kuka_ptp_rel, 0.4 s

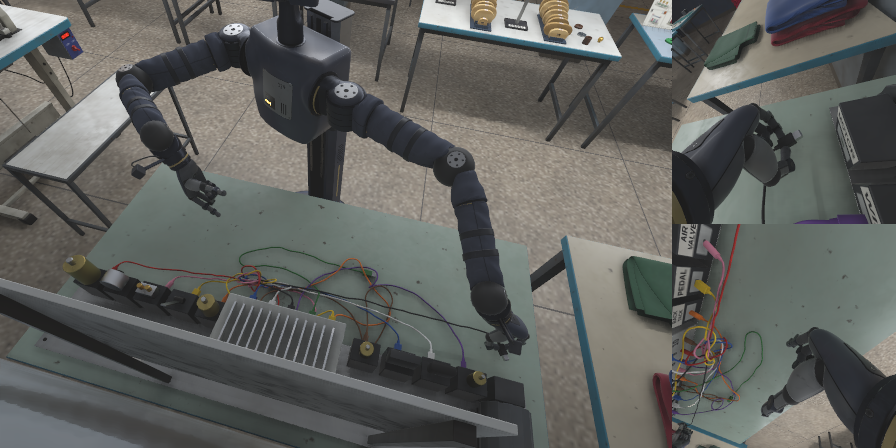R joints 82 23 -82 99 -81 68 -38, 453 102 150, -30 88 -37, 19 -32 -93, 71, tips 15 -12 123, 15 104 124, 6 43 74, -10 41 66, -22 40 59. L joints 83 95 -109 51 -111 61 -71, 229 895 34, 22 14 -97, 70 -71 6, 5, tips 18 -32 107, 18 -60 108, 7 -45 62, -10 -43 55, -22 -42 50. Torso joints 649. Base. Camera 684 677 862, -46 -34 -82, -65 76 5

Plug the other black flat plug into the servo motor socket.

R: PTP_REL {A1 -0.55, A2 1.72, A3 0.11, A4 1.71, A5 0.59, A6 -0.76, A7 5.39}
R: GRIP(71.0)
L: PTP_REL {A1 -1.22, A2 -1.89, A3 -0.50, A4 -1.87, A5 0.23, A6 -3.41, A7 -6.28}
L: GRIP(0.0)
